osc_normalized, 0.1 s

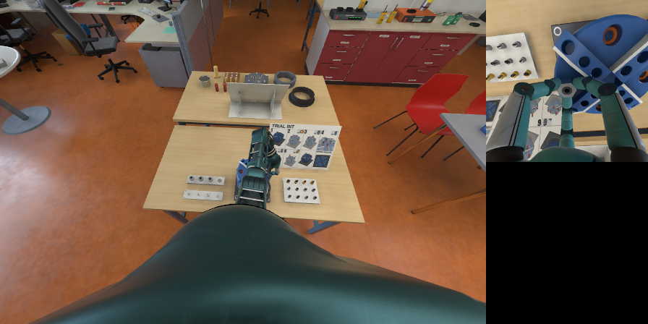R 502 -177 198, 0 0 -100, 71 71 0, 24, tips 0 -20 152, 17 10 153, -18 10 153. Camera 100 -6 962, 52 -5 -85, -9 -100 0

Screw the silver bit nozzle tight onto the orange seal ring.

[0.000, 0.000, 0.014, 0.000, 0.001, 0.039, 0.66, 0.000, -0.009, -0.001, 0.009, 0.008, -0.001, -0.009, 0.008, -0.001]
